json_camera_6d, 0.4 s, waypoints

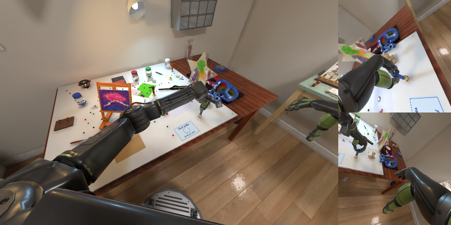R 466 35 403, 1 53 85, -1 -85 53, 96, tips 15 -12 123, 21 106 124, 4 106 125, -13 107 122, -28 104 102. L 204 -24 693, -5 62 78, -70 54 -47, 6, tips 14 -37 124, 24 -59 125, 6 -58 125, -10 -43 56, -22 -41 51. Base. Head 10 48. Camera 591, 0 -67 -74
{"right": {"position": [0.466, 0.035, 0.403], "rotation": [-1.000, 0.017, 0.002, -0.014, -0.850, 0.527], "gripper": 0.096, "thumb": [0.015, -0.012, 0.123], "index": [0.021, 0.106, 0.124], "middle": [0.004, 0.106, 0.125], "ring": [-0.013, 0.107, 0.122], "little": [-0.028, 0.104, 0.102]}, "left": {"position": [0.204, -0.024, 0.693], "rotation": [0.716, 0.567, -0.408, -0.696, 0.540, -0.473], "gripper": 0.006, "thumb": [0.014, -0.037, 0.124], "index": [0.024, -0.059, 0.125], "middle": [0.006, -0.058, 0.125], "ring": [-0.010, -0.043, 0.056], "little": [-0.022, -0.041, 0.051]}, "base": [0.000, 0.000, 0.000], "head": [0.173, 0.837]}

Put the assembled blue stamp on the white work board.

{"right": {"position": [0.466, 0.035, 0.403], "rotation": [-1.000, 0.017, 0.002, -0.013, -0.850, 0.527], "gripper": 0.096, "thumb": [0.015, -0.012, 0.123], "index": [0.021, 0.106, 0.124], "middle": [0.004, 0.106, 0.125], "ring": [-0.013, 0.107, 0.122], "little": [-0.028, 0.104, 0.102]}, "left": {"position": [0.203, -0.018, 0.699], "rotation": [0.717, 0.566, -0.407, -0.696, 0.547, -0.465], "gripper": 0.000, "thumb": [0.017, -0.052, 0.119], "index": [0.022, -0.049, 0.121], "middle": [0.006, -0.051, 0.122], "ring": [-0.011, -0.042, 0.056], "little": [-0.021, -0.041, 0.051]}, "base": [0.000, 0.000, 0.000], "head": [0.172, 0.837]}
